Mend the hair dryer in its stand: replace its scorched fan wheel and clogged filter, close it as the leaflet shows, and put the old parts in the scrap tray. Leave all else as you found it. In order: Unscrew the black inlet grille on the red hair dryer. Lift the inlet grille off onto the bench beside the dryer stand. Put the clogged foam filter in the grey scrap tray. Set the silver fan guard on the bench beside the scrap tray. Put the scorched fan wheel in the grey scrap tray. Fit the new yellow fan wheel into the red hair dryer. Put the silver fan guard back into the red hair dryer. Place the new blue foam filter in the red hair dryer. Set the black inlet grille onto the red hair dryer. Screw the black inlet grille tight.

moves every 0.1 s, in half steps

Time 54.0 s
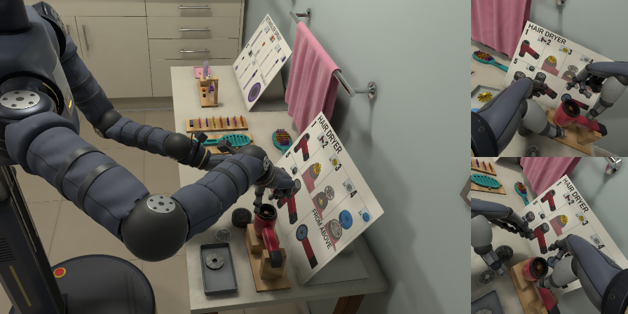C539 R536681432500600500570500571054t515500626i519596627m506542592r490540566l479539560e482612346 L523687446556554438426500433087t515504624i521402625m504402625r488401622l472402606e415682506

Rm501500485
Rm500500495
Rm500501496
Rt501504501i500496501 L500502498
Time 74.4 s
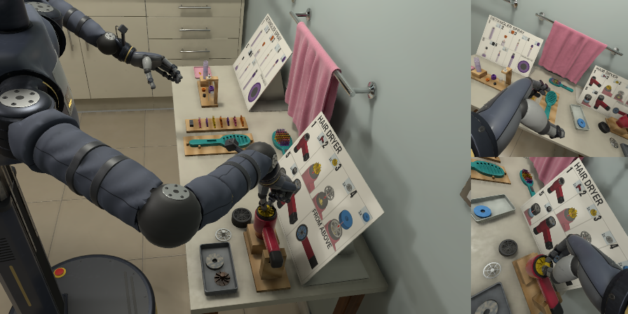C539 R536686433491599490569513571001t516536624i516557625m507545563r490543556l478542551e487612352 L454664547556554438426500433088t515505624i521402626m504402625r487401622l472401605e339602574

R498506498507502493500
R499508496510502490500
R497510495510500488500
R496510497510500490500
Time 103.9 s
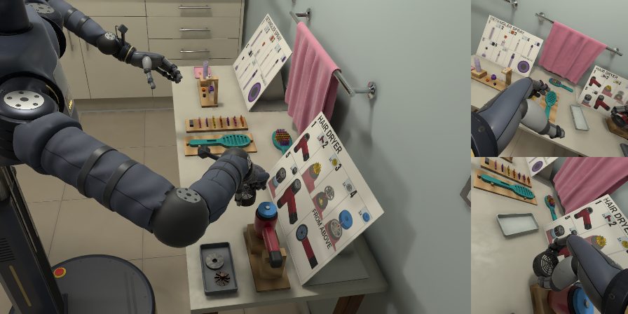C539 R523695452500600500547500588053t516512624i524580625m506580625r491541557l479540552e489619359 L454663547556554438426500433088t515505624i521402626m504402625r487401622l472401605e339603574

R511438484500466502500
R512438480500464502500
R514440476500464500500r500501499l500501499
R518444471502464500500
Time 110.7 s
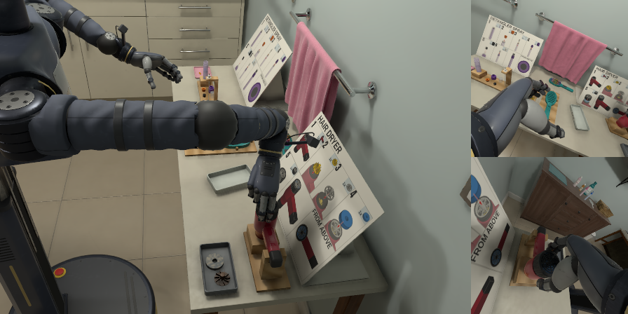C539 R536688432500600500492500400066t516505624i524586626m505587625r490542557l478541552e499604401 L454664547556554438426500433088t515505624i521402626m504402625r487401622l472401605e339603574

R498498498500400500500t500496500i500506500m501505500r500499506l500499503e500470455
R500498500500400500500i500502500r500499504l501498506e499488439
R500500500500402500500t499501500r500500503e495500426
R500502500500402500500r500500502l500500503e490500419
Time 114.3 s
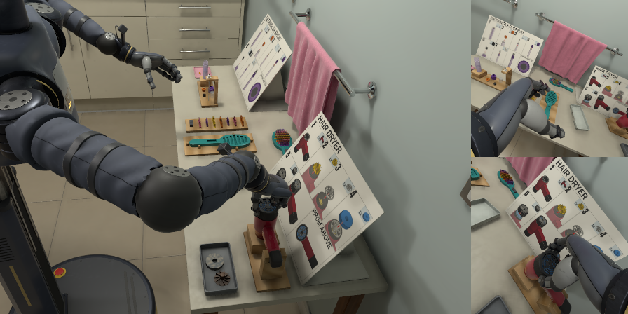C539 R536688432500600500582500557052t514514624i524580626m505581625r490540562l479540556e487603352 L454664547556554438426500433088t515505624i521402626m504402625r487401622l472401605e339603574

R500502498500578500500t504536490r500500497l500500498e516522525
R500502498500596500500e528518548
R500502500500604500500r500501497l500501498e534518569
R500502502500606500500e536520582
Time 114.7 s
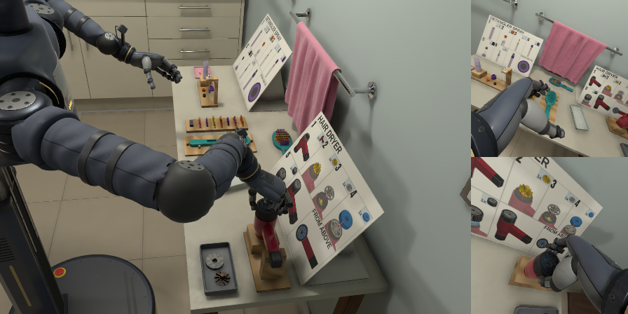C539 R536688432500600501599500484051t515514624i524580625m505580625r490540558l479540553e491608361 L454664547556554438426500433088t515505624i521402626m504402625r487401622l472401605e339603574

R500502502498608502500e533522587
R500502502498608502500r499501499l500501499e527526588
R498502502500606502500e520528583
R498502502500606502500e514530580
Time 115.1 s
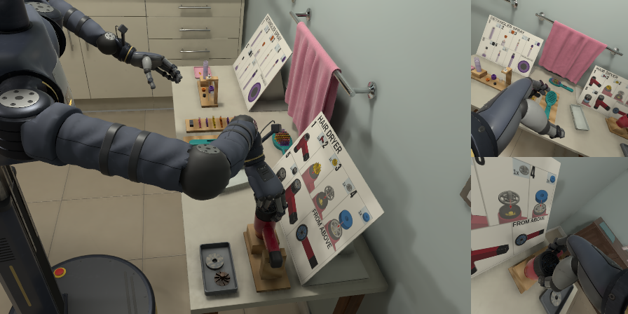C539 R536688432500600501556500417051t515514624i524580625m505580625r490541557l478542552e497613379 L454664547556554438426500433088t515505624i521402626m504402625r487401622l472401605e339602574

R498502502500606502500m501481495r500502499l500500499e509530573
R498502502500606502500e504530568
R498502502500606502500e503512564
R498502502500606502500e503486562
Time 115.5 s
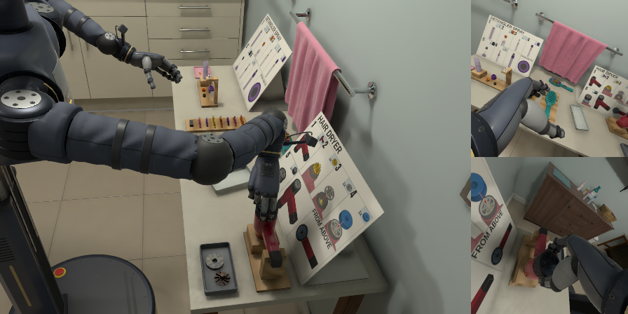C539 R536688432500600500478500402051t515514624i525580625m506580625r490543556l478541551e498618393 L454664547556554438426500433088t515505624i521402626m504402625r487401622l472401605e339602574

R498502502500574500500e504482543
R500502502500530500500
hold
hold
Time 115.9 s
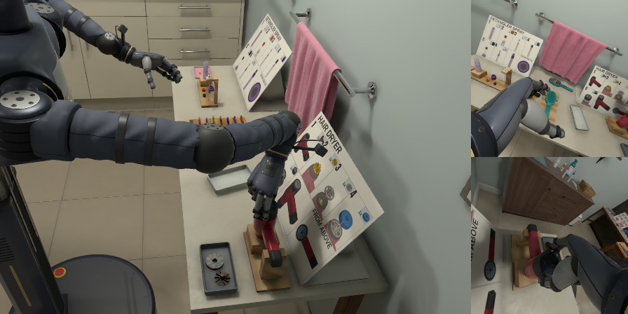C539 R536688432500600500456500410051t515514624i525580625m506580625r490543556l478541551e499616399 L454663547556554438426500433088t515505624i521402626m504402625r487401622l472401605e339603574

R500502500500500500500t503533492i497483497m500483496e501484506
R500502500500504500500t501515498i499492499m500492498e502470513
R500502502500504500500t500499500i500501500m500501500e501468516
R500502502500496500500t500498500i500502500m500502500e501468516
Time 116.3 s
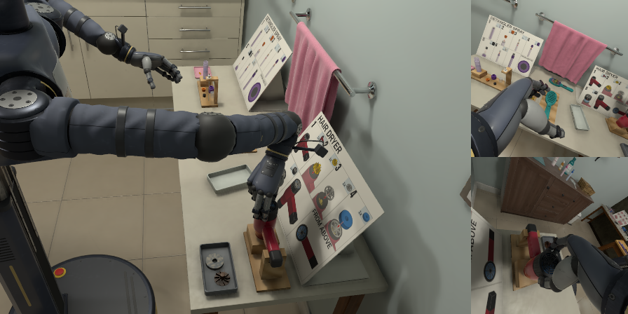C539 R536688432500600500454500411055t515512624i525581625m506582625r490543556l478541551e499611401 L454664547556554438426500433088t515505624i521402626m504402625r487401622l472401605e339603574

R500500500500458500500t500498500i500503500m500503500e502464500
R500500498500418500500t500497500i500503500m500503500e502458480
R500498498500400500500t500491500i499508500m500509500r500499502l500499501e500456465
R498500498500398500500i499508500m500507500r500498506l501498505e499470451
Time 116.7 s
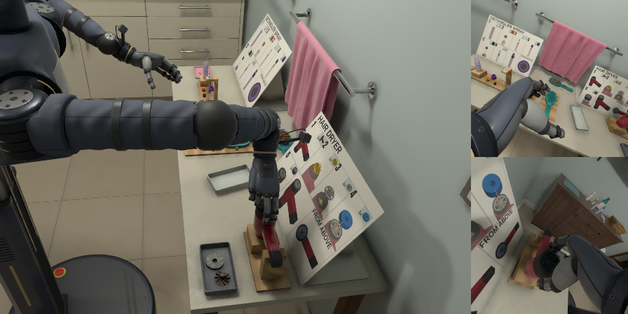C539 R536689432500600500513500401068t515505624i525588626m506589625r490542557l478541552e499602398 L454664547556554438426500433088t515505624i521402626m504402625r487401622l472401605e339602574

R498500498500398500500t500495500i499504500m500503500r500499504l500499504e498492433
R500498500500398500500t500499500r500497504l501499503e494498422
R502498500500398500500t500501500r500498504l500500502e491486429
R500500500500398500500e484494418
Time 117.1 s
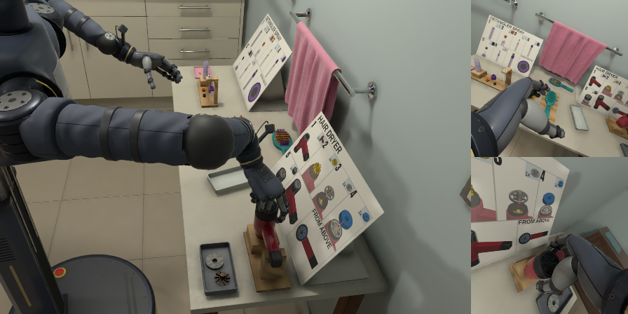C539 R536689432500600500580500440072t515503624i524590625m506590625r490539563l478539556e498600383 L454663547556554438426500433088t515505624i521402626m504402625r487401622l472401605e339603574

R500500502502398500500l500500502e478504407
R500500500502398500500r500501502e471514403
R500500498502398500500l501500502e466510408
R501502496502400500500e462512416
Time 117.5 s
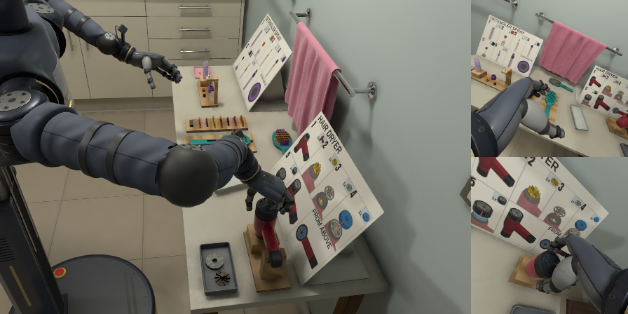C539 R535689432499600499599501513072t515503624i524590625m506590625r490540566l479539558e492601363 L454663547556554438426500433088t515505624i521402626m504402625r487401622l472401605e339603574

R503500496502404498500e469500437
R500502498502408500500l500500501
R502500498502428500500
R504498501502454500500
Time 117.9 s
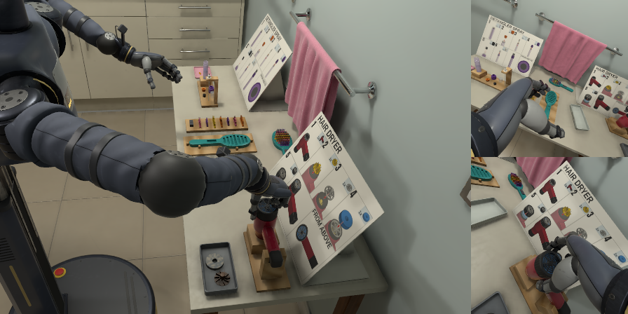C539 R535689432500600499576501565072t515503624i524590625m506590625r490540566l479539559e488598355 L454664547557554438426500433088t515505624i521402626m504402625r487401622l472401605e339602574

R504498501502468500500
R502500498500470500500
R503500496500470500500e505480517
R504498499500470500500e499510496
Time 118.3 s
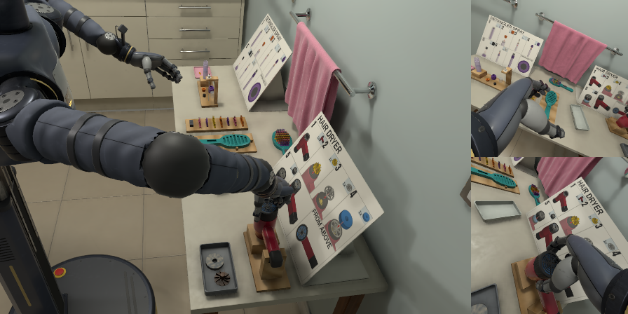C539 R536689432500600500556500583072t515503624i524590625m506590625r490540566l478539559e489592358 L454664547556554438426500433088t515505624i521402626m504402625r487401622l472401605e339603574

R502500500500468500500e492548474
R500500500500458500500e488574463
R500500498500448500500e489582474
R500500498500446500500e494574491
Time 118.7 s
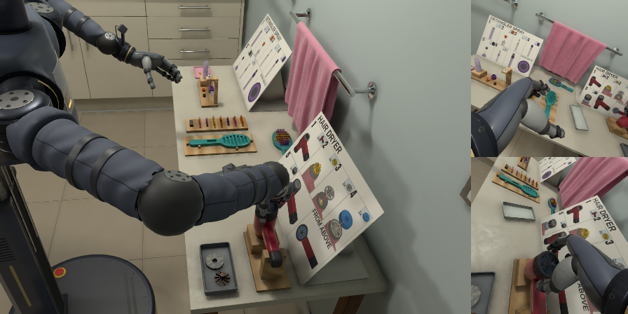C539 R536689432499600499526501597072t515503624i524590625m506590625r490540566l478539559e487606353 L454664547556555438426500433088t515505624i521402626m504402625r487401622l472401605e339602574

R498502500500454500500e498556502
R500500500502474498500
hold
hold
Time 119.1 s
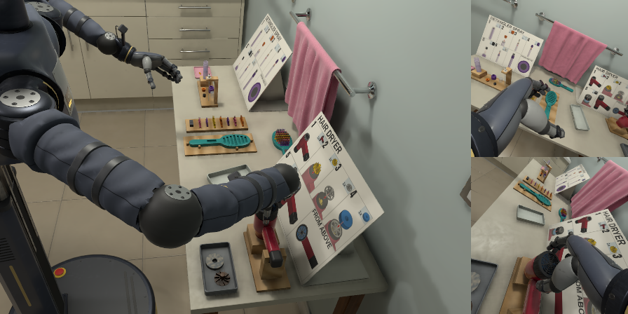C539 R536689432500600500509500600072t515503624i524590625m506590625r490540566l478539559e487613353 L454664547557554438426500433088t515505624i521402626m504402625r487401622l472401605e339602574

hold
R500500500500502500500t500505500i500495500m500495500
R500500500500504500500
R500498500500502500500t500505500i500495500m500495500
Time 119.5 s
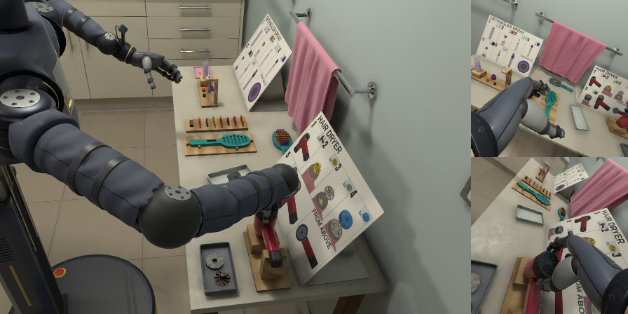C539 R536689432500600500511500599063t515508624i524586625m506586625r490540566l478539559e487613353 L454664547556554438426500433088t515505624i521402626m504402625r487401622l472401605e339602574

R500498500500498500500t500505500i500495500m500495500
R500500500t500505500i500495500m500495500
R500502500500502500500t500505500i500495500m500495500
R500500500500504500500t500499500i500495500m500499500
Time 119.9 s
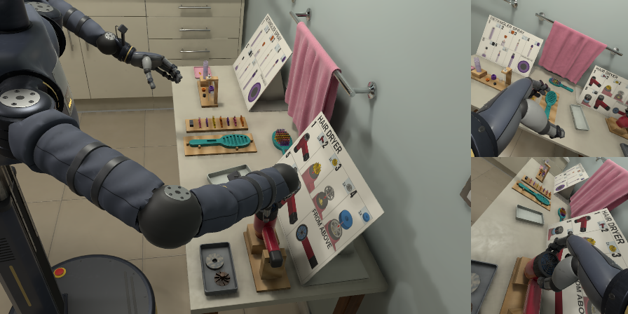C539 R536689432500600500511500599055t515510624i524581626m506581626r490540566l478539559e487613353 L454664547556554438426500433088t515505624i521402626m504402625r487401622l472401605e339602574

R500500500498506500500t501512499i499495500m500495499r500500499l500500499
R498500498500508500500t502527496i498489499m500488497r500500497l500500497
R498500498500510500500t503538491i498483497m499483495l501500497
R500500500500516500500t503536492r500500497
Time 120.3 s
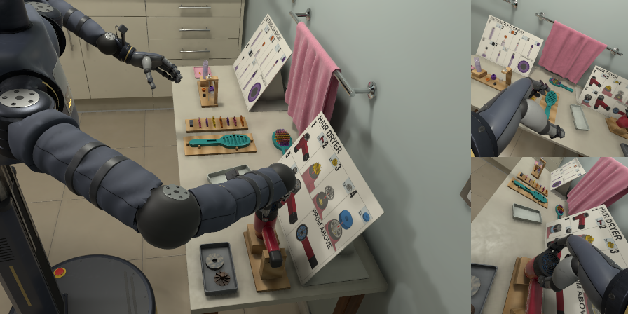C539 R536689432500600500518500598052t515513624i524580626m506580625r490540563l479539557e486612352 L454664547556554438426500433088t515505624i521402626m504402625r487401622l472401605e339602574

R500500500500524500500t504537491i498480496m500481495r500500497l501501498
R500500500500534500500l501501498e501468496
R500500500500540500500r500500497l500500498e504456503
R500500500500542500500t504537490l500500498
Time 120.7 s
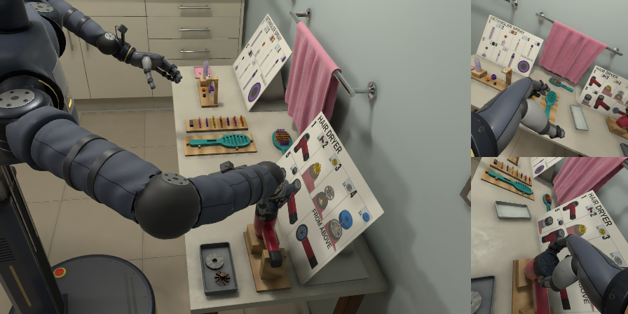C539 R536689432500600500543500590052t515513625i524580625m506580625r490540560l479540554e486606351 L454664547556554438426500433088t515505624i521402626m504402625r487401622l472401605e339602574

R500500500500542500500r500501497l500500498e506460511
R498500500500542500500e506466513
R498500500500544500500l500501498
R500500500500548502500r499501499
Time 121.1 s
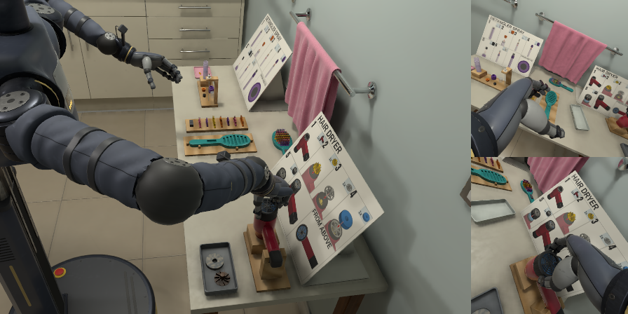C539 R536689432500600500569500572052t515513624i524580625m506580625r490541557l479541552e487600353 L454664547556554438426500433088t515505624i521402626m504402625r487401622l472401605e339603574

R502500500500550500500
R500500500500554500500
R500500500500572500500r500501499
R500500500500592500500e521524538
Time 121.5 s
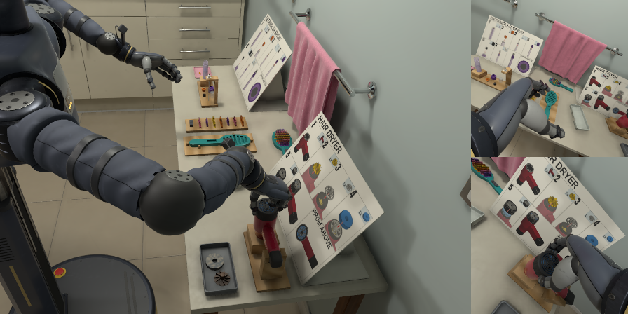C539 R536689432499600500592501539052t515513624i524580625m506580625r490542557l478541551e487606353 L454664547556554438426500433088t515505624i521402626m504402625r487401622l472401605e339603574

R500500502500600500500e532518561
R500500502500602500500e534518571
R500500500500602500500e532520579
R500500500498602500500e529522585
